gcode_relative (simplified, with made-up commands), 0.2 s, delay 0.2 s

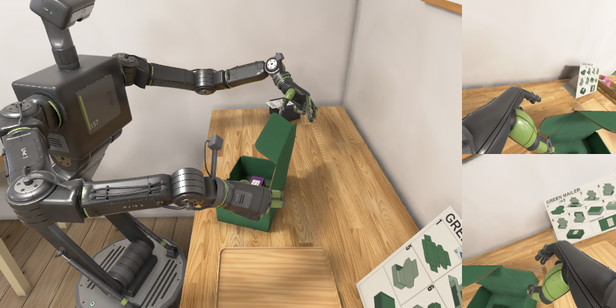R 673 -151 1027, 5 81 -58, 99 -11 -8, 51, tips 15 14 124, 24 80 126, 6 80 125, -10 40 66, -21 39 60. L 674 276 1028, 4 -82 -58, -99 -10 7, 87, tips 15 4 124, 23 -96 127, 6 -101 125, -10 -40 66, -21 -39 60. Base. Camera 827 -749 1543, -30 78 -55, 94 34 -5

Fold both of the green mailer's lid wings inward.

T1 G91 G1 X1.1 Y13.4 Z-9.8 A0.0 B0.0 C0.0 S35.3
T1 M100 (thumb) 0.1 6.1 0.0
T1 M100 (index) 0.0 -2.4 0.0
T1 M100 (middle) 0.0 -5.9 0.0
T2 G91 G1 X1.1 Y-15.1 Z-10.3 A0.0 B0.0 C0.0 S52.4
T2 M100 (thumb) 0.1 -9.3 0.0
T2 M100 (index) -0.1 12.2 0.3
T2 M100 (middle) 0.0 9.2 0.0
